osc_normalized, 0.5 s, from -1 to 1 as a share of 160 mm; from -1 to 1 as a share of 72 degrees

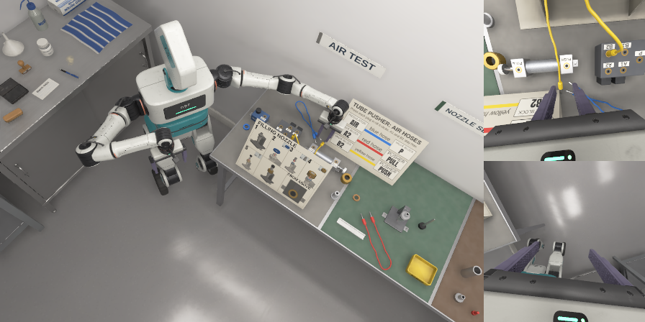R 336 -161 1061, 0 0 -100, 0 -100 0, 128. L 466 632 965, 1 -5 -100, -85 -53 1, 42. Base. Camera 1068 -292 2592, -36 26 -90, 44 89 8

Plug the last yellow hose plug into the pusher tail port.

[0.000, 0.000, 0.000, 0.000, 0.000, 0.000, -1.00, 0.043, 0.043, -0.016, 0.063, 0.039, -0.066, 0.35, 0.000, 0.000, 0.000]
